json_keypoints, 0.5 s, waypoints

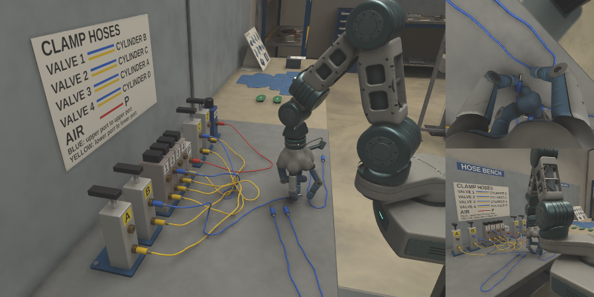R 393 -21 22, -10 1 -99, 11 99 0, 15, tips 0 -17 157, 41 0 158, 0 17 158, 23 0 99. Base. Camera 407 831 606, 22 -86 -46, -97 -24 -1
{"arm": {"points": [404.9, -21.9, 141.8, 390.6, -38.1, 22.5, 394.5, -3.1, 22.4], "thumb": [0.0, -16.9, 157.3], "index": [41.0, 0.0, 157.6], "middle": [0.0, 17.3, 157.7], "ring": [23.4, 0.0, 98.7]}, "base": [0.0, 0.0, 0.000]}

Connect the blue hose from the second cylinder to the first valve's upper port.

{"arm": {"points": [412.8, -16.1, 171.7, 403.8, -35.0, 52.1, 399.1, 1.1, 52.3], "thumb": [0.0, -17.0, 157.3], "index": [41.1, 0.0, 157.9], "middle": [0.0, 16.8, 157.6], "ring": [23.4, 0.0, 99.0]}}
